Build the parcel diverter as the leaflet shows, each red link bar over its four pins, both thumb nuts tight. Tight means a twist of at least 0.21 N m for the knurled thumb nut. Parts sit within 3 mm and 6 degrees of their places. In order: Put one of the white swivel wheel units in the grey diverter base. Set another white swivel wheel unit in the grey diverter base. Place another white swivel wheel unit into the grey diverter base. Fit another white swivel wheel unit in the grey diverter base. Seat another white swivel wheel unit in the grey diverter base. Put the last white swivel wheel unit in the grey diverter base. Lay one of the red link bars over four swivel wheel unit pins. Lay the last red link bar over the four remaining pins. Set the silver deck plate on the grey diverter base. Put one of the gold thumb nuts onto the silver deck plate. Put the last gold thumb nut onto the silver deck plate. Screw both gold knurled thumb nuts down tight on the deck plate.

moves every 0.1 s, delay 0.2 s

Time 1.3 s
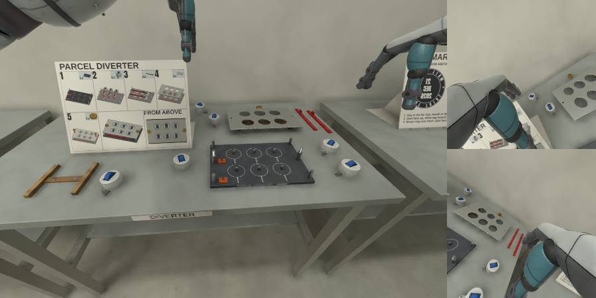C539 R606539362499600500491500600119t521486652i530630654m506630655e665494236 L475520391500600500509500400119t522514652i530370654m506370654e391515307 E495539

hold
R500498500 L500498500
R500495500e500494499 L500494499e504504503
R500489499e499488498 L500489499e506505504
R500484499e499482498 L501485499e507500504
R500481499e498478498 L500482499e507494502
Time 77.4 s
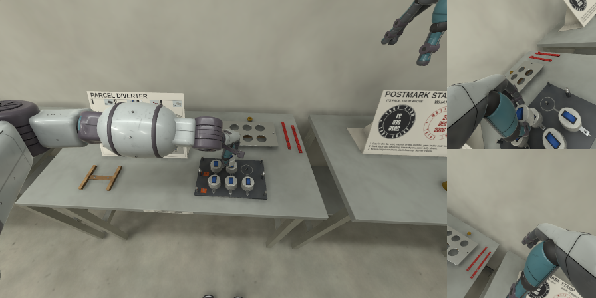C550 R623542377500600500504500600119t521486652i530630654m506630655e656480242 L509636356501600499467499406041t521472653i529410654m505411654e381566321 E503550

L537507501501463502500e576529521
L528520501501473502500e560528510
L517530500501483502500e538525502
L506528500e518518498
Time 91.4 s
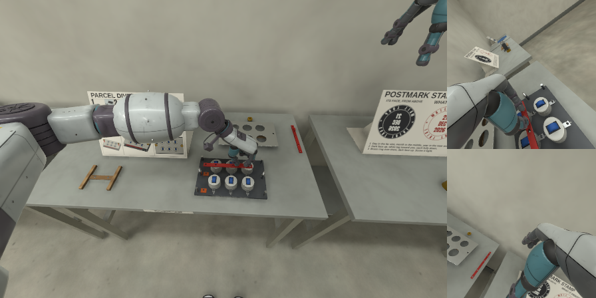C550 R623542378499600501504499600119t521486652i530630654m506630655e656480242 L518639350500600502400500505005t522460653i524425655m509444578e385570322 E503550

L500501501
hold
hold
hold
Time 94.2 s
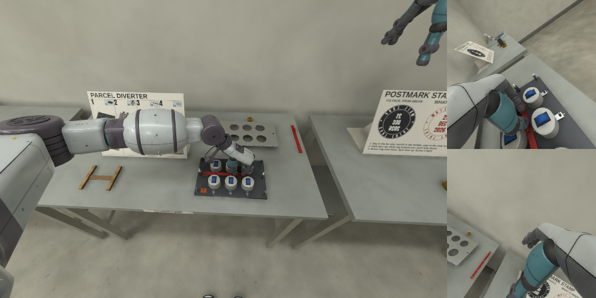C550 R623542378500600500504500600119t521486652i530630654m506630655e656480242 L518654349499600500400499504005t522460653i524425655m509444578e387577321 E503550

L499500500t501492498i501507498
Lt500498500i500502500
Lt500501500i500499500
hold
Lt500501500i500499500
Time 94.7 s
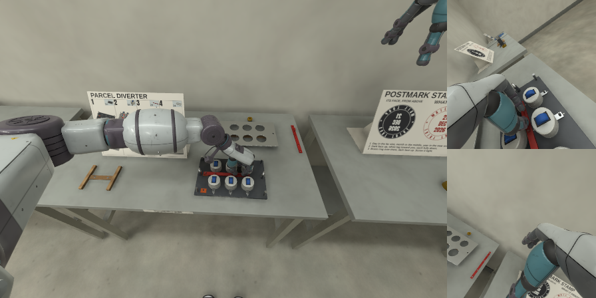C550 R623542378500600500504500600119t521486652i530630654m506630655e656480242 L518654349499600500400499504006t522461653i524424655m509444578e387576321 E503550

Li500499500
Lt501504500i500496500
Lt501507499i499492499m500501505
Lt500505500i498491499m500500507
Lm500500507
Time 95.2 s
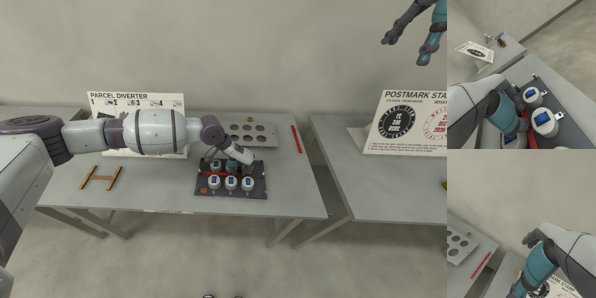C550 R623542378500600500504500600119t521486652i530630654m506630655e656480242 L518654349499600500400499504011t522464654i524421655m509444579e387576321 E503550

L500498500i499499500m500500507
L500490500t499501500m500501506
L500480500t499501500m500501505
L500468500m500500503
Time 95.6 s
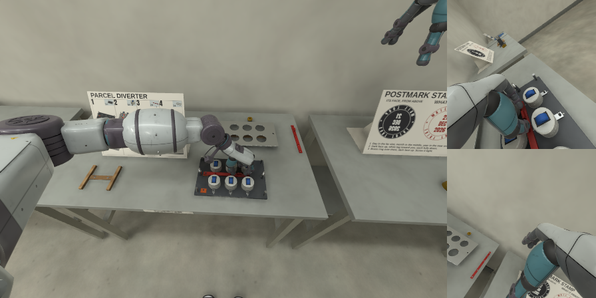C550 R623542378500600500504500600119t521486652i530630654m506630655e656480242 L517654349499600500400499504017t522468653i522414654m509445588e387576321 E503550

L500463500500500499500i500501500
L501461500e495481503
L500467500m500500501e497482503
L500474500e498486503
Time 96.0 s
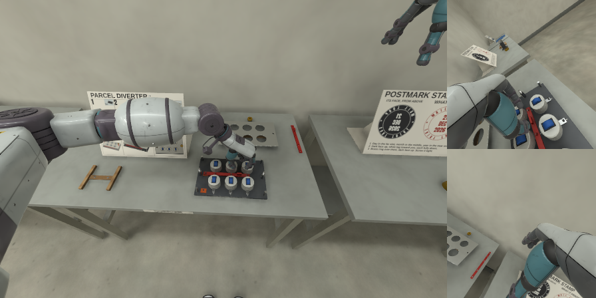C550 R623542378500600501504500600119t521486652i530630654m506630655e656480242 L517641349500600501400500504017t521468653i523415655m509446592e385572322 E503550

L500484500e499492502
hold
hold
hold
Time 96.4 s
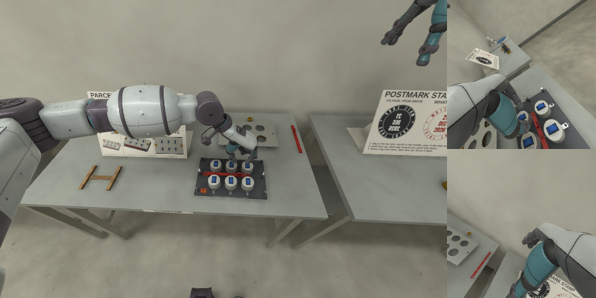C550 R623542377500600500504500600119t521486652i530630654m506630655e656480242 L518631349500600500400500504017t521468653i523415655m509446593e384566323 E503550

hold
B502500500
B512500500
B528500500
B543500500
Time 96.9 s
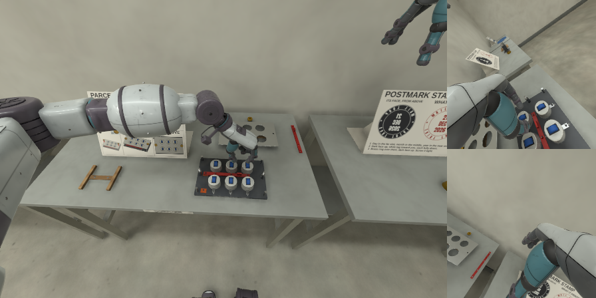C550 R623542378500600501504499600119t521486652i530630654m506630655e656480242 L518631349500600500400500504017t521468653i523415655m509446593e384566323 E503550

B551499499
L500504507 B550499499
B541499500
B525500500
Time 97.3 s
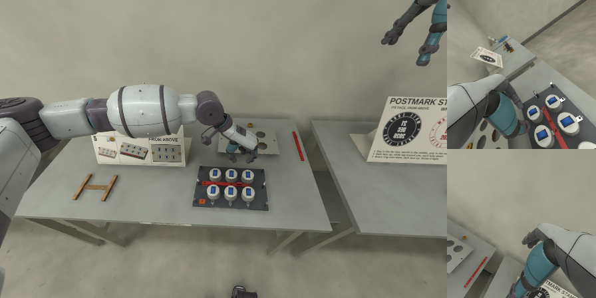C550 R623542378500600501504499600119t521486652i530630654m506630655e656480243 L518631349500600501400500504017t521468653i523415655m509446593e384566324 E503550

hold
hold
hold
hold
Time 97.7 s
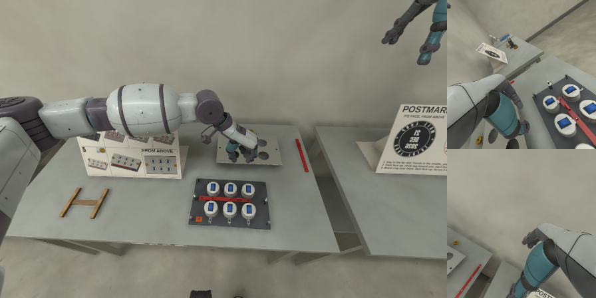C550 R623543377499600500504500600119t521486652i530630654m506630655e655480240 L517631348500600499400500504017t521468653i523415655m509446593e384565321 E503550

hold
hold
hold
hold
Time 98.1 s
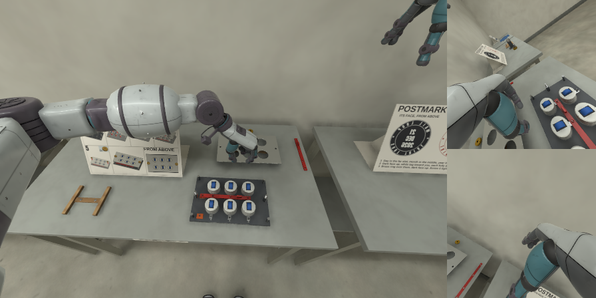C550 R623542378500600501504499600119t521486652i530630654m506630655e656480242 L518631349500600500400500504017t521468653i523415655m509446593e384566323 E503550

hold
hold
L510502507500494500500t500501500i500499500
R500501502 L521503514499487500500
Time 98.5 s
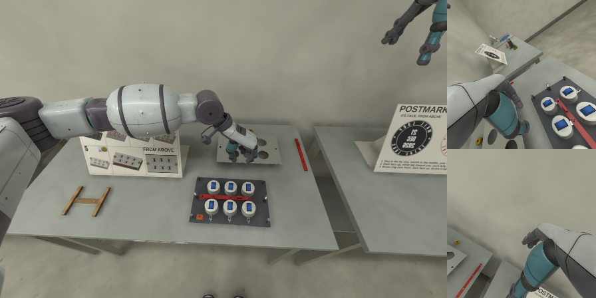C550 R623542378500600501504499600119t521486652i530630654m506630655e656480242 L518631349500600500400500504017t521468653i523415655m509446593e384565323 E503550

L536503521499480500500
L547503526500474500500
L555502530501470500500
L557503532502467500500
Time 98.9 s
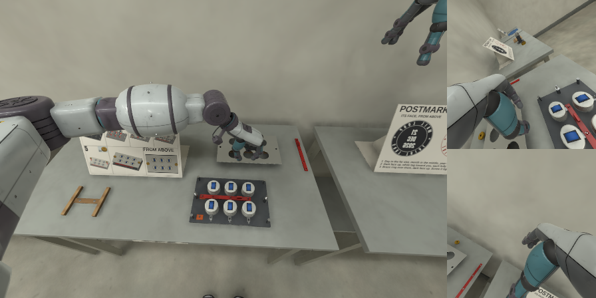C550 R623542377500600500504500600119t521486652i530630654m506630655e656480241 L525632353499600499401499488018t521469653i523414655m509446593e390567326 E503550

L558503534502467499500e561516518
L559503534502467499500e566515516
L558502534502467500500e572514512
L558503533502466500500e577513508
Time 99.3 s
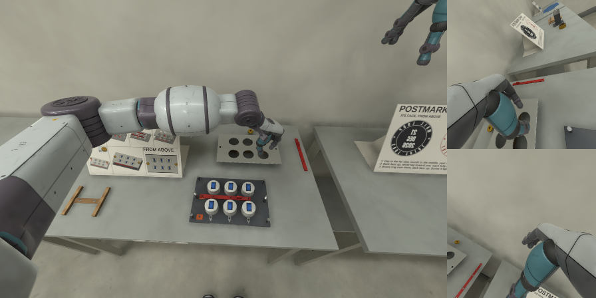C550 R623542377500600500504500600119t521486652i530630654m506630655e656480242 L547633367499600498416498446019t521469653i523414655m509446593e412572335 E503550

L559502533503466500500e581509504
L559503533503467500500e586506500
L559503533502467501500e591502494
L556506532502468501500e591493490
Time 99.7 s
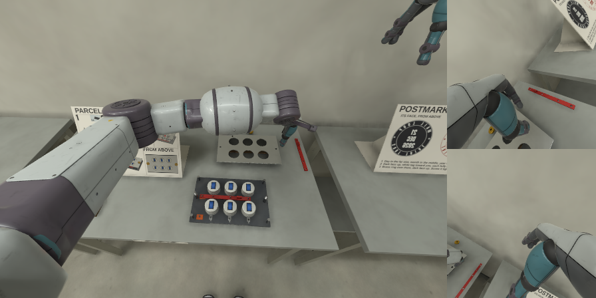C550 R623542378500600500504500600119t521486652i530630654m506630655e656480242 L571635381500600498449498414019t521469653i523414655m509446593e443577339 E503550

L545517524503475500500e576495486
L530528517503483500500e554504483
L513531509503491500500e530511487
L503525503
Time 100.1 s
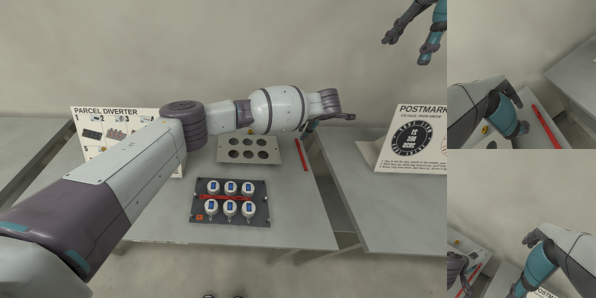C550 R623542377500600500504500600119t521486652i530630654m506630655e655480242 L592638393500600498489498401019t521469653i523414655m509446593e478576335 E503550

L499513501
hold
hold
L501501499500500500500
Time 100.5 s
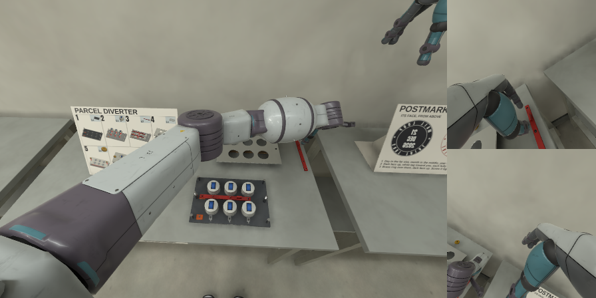C550 R623542377500600500504500600119t521486652i530630654m506630655e656480241 L596648395500600500497500400019t521469653i523414655m509446593e486580331 E503550

L501503500
L501511503500501500500
L501520505500502500500
L501523504500502500500
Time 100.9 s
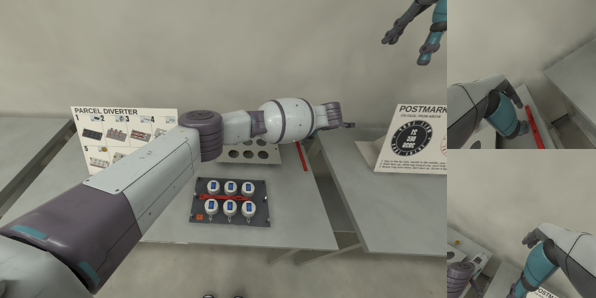C550 R623542377500600500504500600119t521486652i530630654m506630655e656480242 L596649395500600500497500400019t521469653i523414655m509446593e486580331 E503550

L501519502
L501511500
hold
R500500500
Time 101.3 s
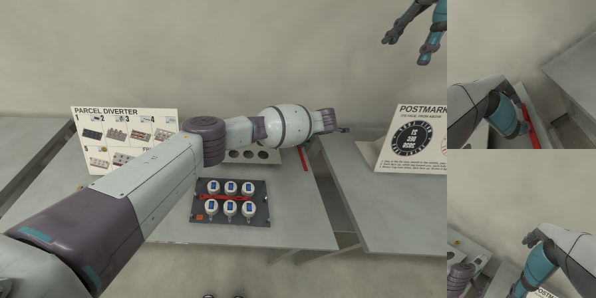C550 R623542377500600500504500600119t521486652i530630654m506630655e656480241 L597657397500600500495500400019t521469653i523414655m509446593e488584329 E503550

hold
L499501500
L499503500
L500505501
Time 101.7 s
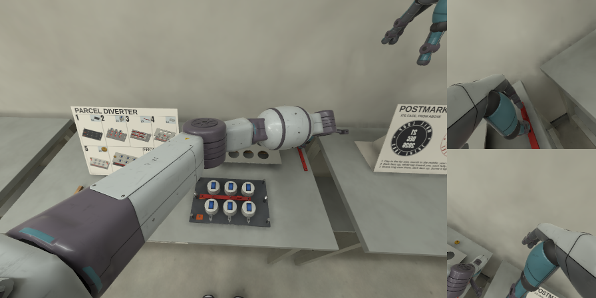C550 R623542377500600500504500600119t521486652i530630654m506630655e656480242 L597658397500600500495500400019t521469653i523414655m509446593e488584329 E503550

L500505501
L500500500
hold
hold
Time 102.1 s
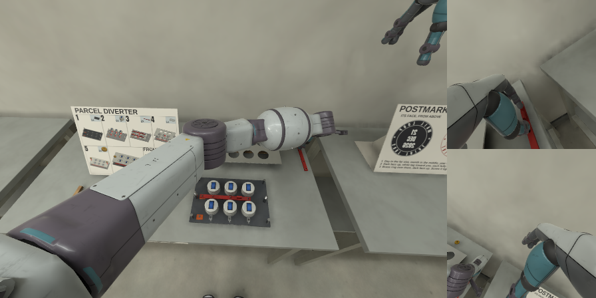C550 R623542377500600501504500600119t521486652i530630654m506630655e656480242 L597659397500600500495500400018t521469653i523415654m509446593e489585328 E503550

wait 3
Lt500499500
Lt500495500i500503501
Lt500492500i500506501
Lt500490500i501509500
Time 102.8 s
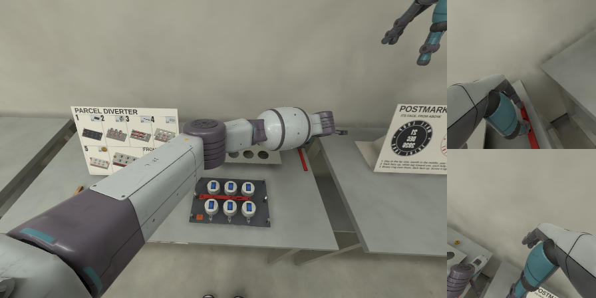C550 R623542377500600500504500600119t521486652i530630654m506630655e656480242 L596659397500600500495500400018t521469653i523415654m509446593e488585328 E503550

Lt500495500
Lt500501500i501508500
Lt501497499i501504499m500500499
Lt501492498i501507498m500500497
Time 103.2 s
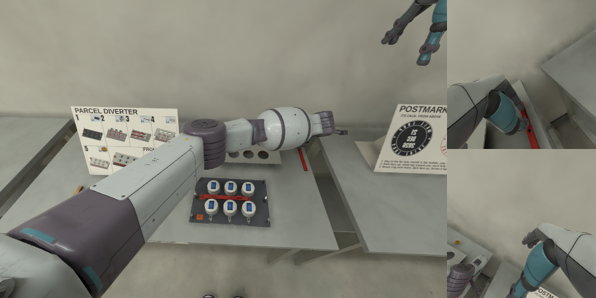C550 R623542377500600500504500600119t521486652i530630654m506630655e656480242 L597659397500600500495500400006t521461654i523422655m509446593e488585329 E503550

Lt501486496i501510496m500501496
Lm500500496
Li502511497m500500496
Lm500500496
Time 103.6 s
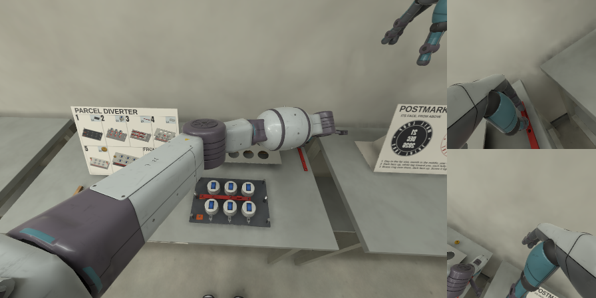C550 R623542377500600500504500600119t521486652i530630654m506630655e656480242 L596659397500600500495500400004t521460653i524425655m509446590e488585328 E503550

Lm500500496
L500500500
L500492500m500500496
L500480500
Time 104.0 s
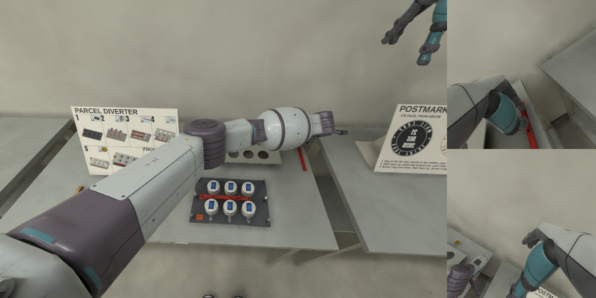C550 R623542377500600500504500600119t521486652i530630654m506630655e656480242 L596659397500600500495500400004t521460653i524425655m509446585e488585329 E503550

L499463499t502488497m500500496
L497452497e490478512
L488454486499506500500m500499498e472481516
L475465471499513500500e450489518
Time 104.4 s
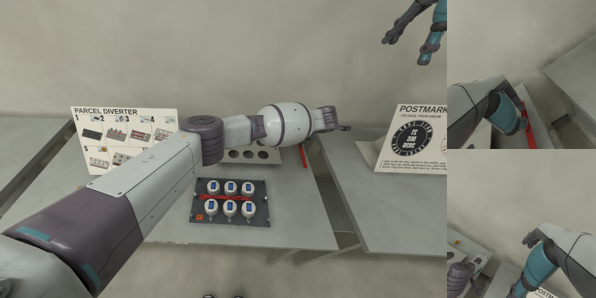C550 R623542377500600500504500600119t521486652i530630654m506630655e656480241 L596651397500600500495500400004t521459653i524424655m509446581e486582330 E503550

L463482459499519501500e434500516
L457493454499522501500e430503511
L456499452498524500500e430504506
L457500451498524500500e432502502
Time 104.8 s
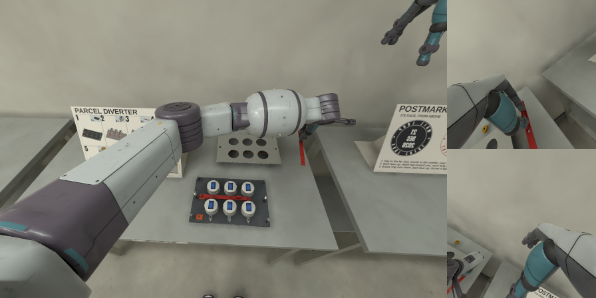C550 R623542378499600501504500600119t521486652i530630654m506630655e655480242 L588636387500600501480501402004t521459653i524424655m509445579e468577337 E503550

L457502450498524501500e436500499
L457502451498524501500e438498497
L457501452498524501500e440495494
L456502451498524501500e442494491
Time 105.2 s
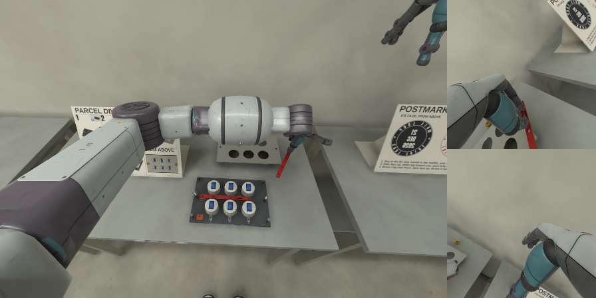C550 R623542377499600501504500600119t521486652i530630654m506630655e656480242 L570636367500600502448501414004t521459653i524424655m509445579e441578338 E503550

L456501451498524500500e444491489
L457501451498524500500e446489488
L457501451498525501500
L457500451498525501500
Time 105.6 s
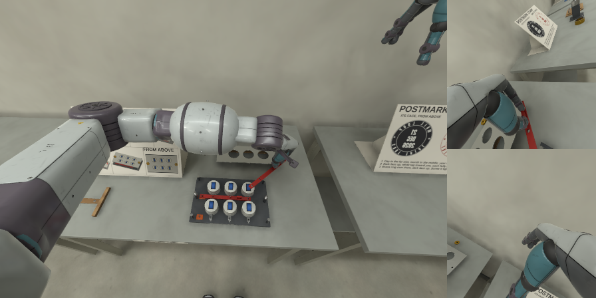C550 R623542378499600501504499600119t521486652i530630654m506630655e656480242 L553636347500600502423501436004t521459653i524424655m509445579e417576335 E503550

L457501452498524501500
L457501451498524500500e456482484
L457501451498524500500e459478484
L457501452498524501500t503488497m500499500
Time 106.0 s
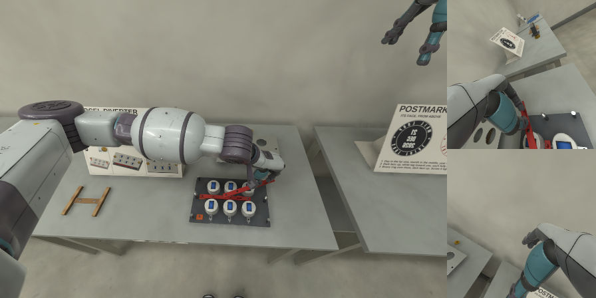C550 R623542378499600501504499600119t521486652i530630654m506630655e656480242 L535636327500600502406501466004t521459653i524424655m509445579e396571328 E503550

L463508458498521501500
L472519467498516501500
L484525480498510501500
L493524492
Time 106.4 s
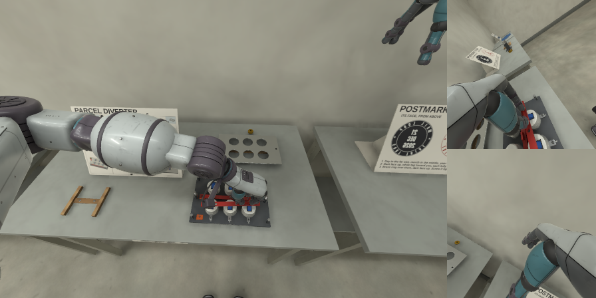C550 R623542377499600501504499600119t521486652i530630654m506630655e656480242 L519636308501600502400501498005t522459653i524424655m509444579e381564321 E503550

L499516499
L500507500
hold
L500500500
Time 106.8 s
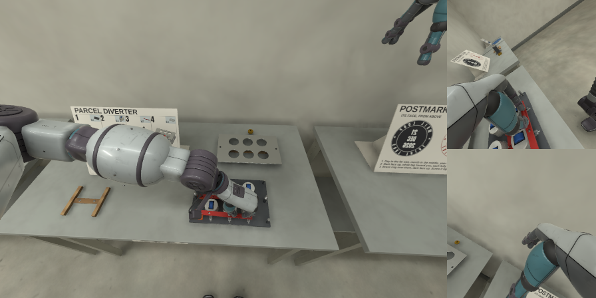C550 R623542377500600500504500600119t521486652i530630654m506630655e656480241 L514645302500600500400500507005t522459653i524424655m509444579e378567318 E503550

hold
L501506501499499499500
L501514501500498499500
L501514500500498499500
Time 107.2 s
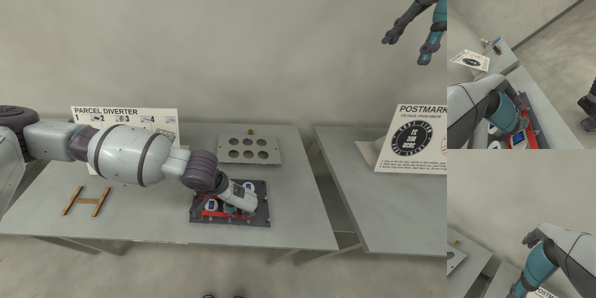C550 R623542377500600501504499600119t521486652i530630654m506630655e656480242 L514646302500600500400500507005t522459653i524424655m509444579e378567318 E503550

L500507500
L500501500
hold
hold
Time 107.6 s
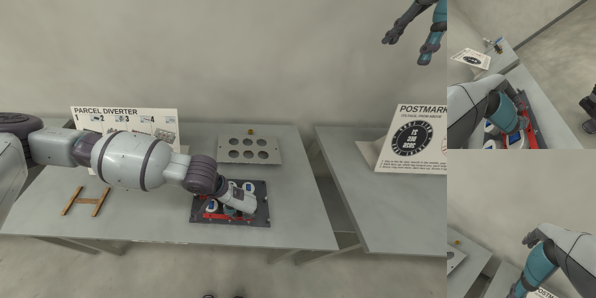C550 R623542377500600500504500600119t521486652i530630654m506630655e656480241 L515650302501600500400501505005t522459653i524424655m509444579e378571317 E503550

hold
hold
L500501500
L500502500
L500504500
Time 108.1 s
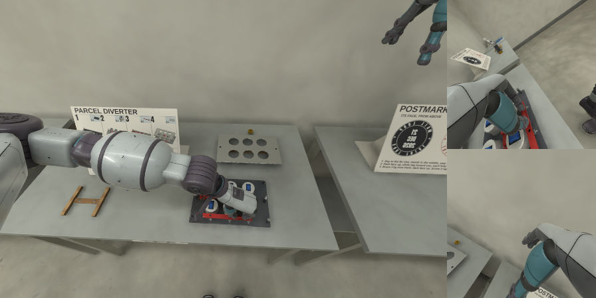C550 R623542377500600500504500600119t521486652i530630654m506630655e656480241 L515650302501600500400501505005t522459653i524424655m509444579e378571317 E503550

L500505500
L500506500e501501500
L500506500e501501500
L500506500e500502499
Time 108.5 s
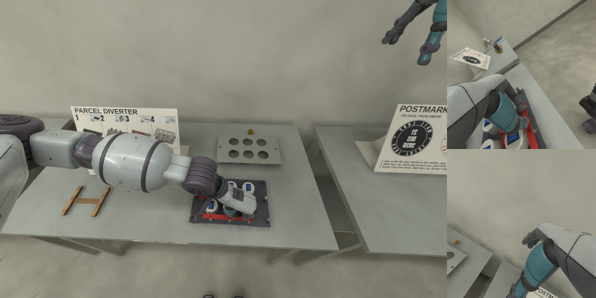C550 R623542377500600500504500600119t521486652i530630654m506630655e656480242 L515652302501600500400501505005t522459653i524424655m509444579e378572316 E503550

L500507500e500504499
L500506500e500503499
Le500502500
L500500500
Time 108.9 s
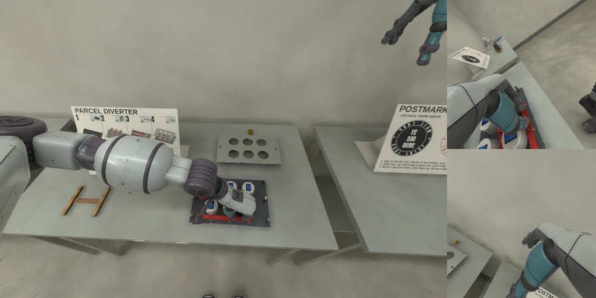C550 R623542378500600500504500600119t521486652i530630654m506630655e656480242 L515655303501600500400501505005t522459653i524424655m509444579e378573316 E503550

hold
hold
hold
hold
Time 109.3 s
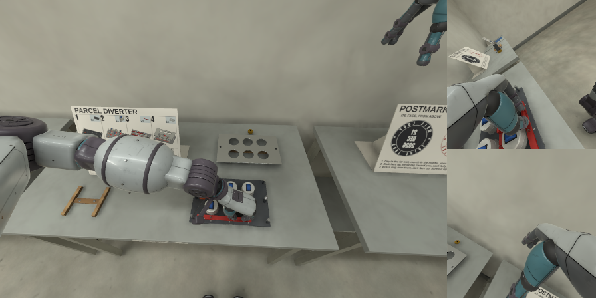C550 R623542377500600500504500600119t521486652i530630654m506630655e656480242 L515654302501600500400501505005t522459653i524424655m509444579e378573316 E503550

hold
Rm500499500
Ri498500500m500485501
Ri495500500m500447484
Ri493500499m502431455
Ri494500499m503450447
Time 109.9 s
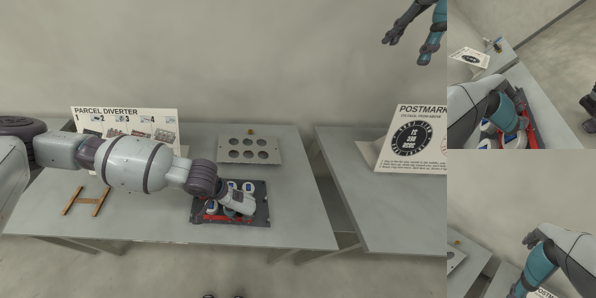C550 R623542377500600500504500600117t521486652i529630654m506618655e656480242 L515654302501600500400501505005t522459653i524424655m509444579e378573316 E503550

Rm502480463
hold
Rm500498492
Rm500500494
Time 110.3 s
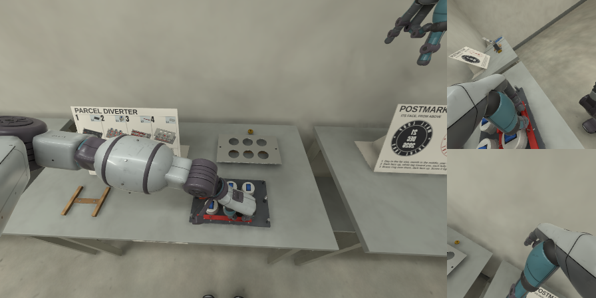C550 R623542377500600500504500600085t521486652i522629653m508555600e656480242 L515654302501600500400501505005t522459653i524424655m509444579e378573316 E503550

Lt501493498i501508498
Lt500498500i500502500
Lt500501500i500499500
hold
Lt500501500i500499500
Li500499500
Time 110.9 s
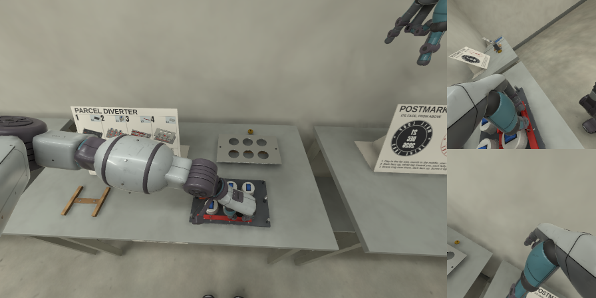C550 R623542377500600500504500600085t521486652i522629653m508554593e656480242 L515654302501600500400501505007t522461653i524423655m509444579e378573316 E503550

Lt500504500i499496500
Lt500508499i499492499m500501505
Lt500509499i498492499m500500507
Lt500505500i499496500m500500507
L500498500i500500501m500500507
L500490500t500503501m500500503
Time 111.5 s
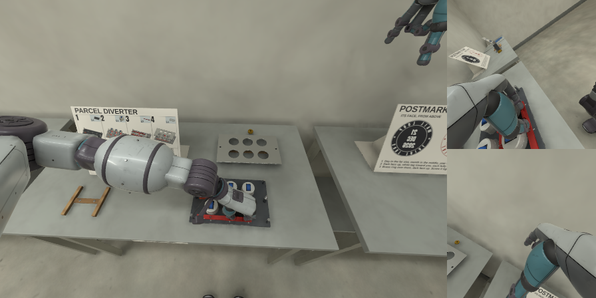C550 R623542377500600500504500600085t521486652i522629653m508554593e656480242 L515654302501600500400501505016t521467652i523415654m509445583e378573316 E503550

L500480500m499500503
L500469500501500501500t500500501i500501499m499500502
L499463499t500499500m500500502
L500461499t500498500m500500502
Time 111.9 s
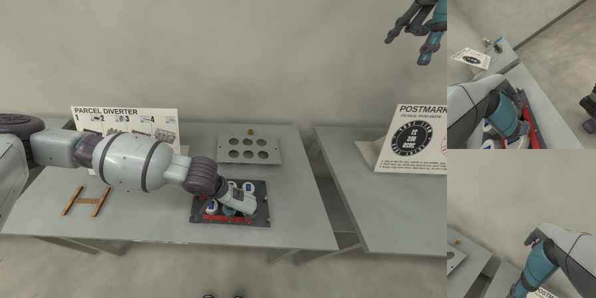C550 R623542377500600500504500600085t521486652i522629653m508554593e656480242 L515650302501600500400501505019t521470653i523415655m509445589e378571317 E503550

L500466499e499477505
L500475500m500501502e500481504
L500484500
L500493500
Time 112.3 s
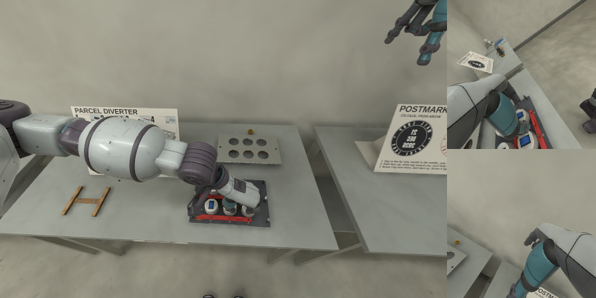C550 R623542377500600500504500600085t521486652i522629653m508554593e656480242 L515635302501600501400501505017t521468653i523416654m508445592e377563319 E503550

hold
hold
hold
B499501500
B498505500
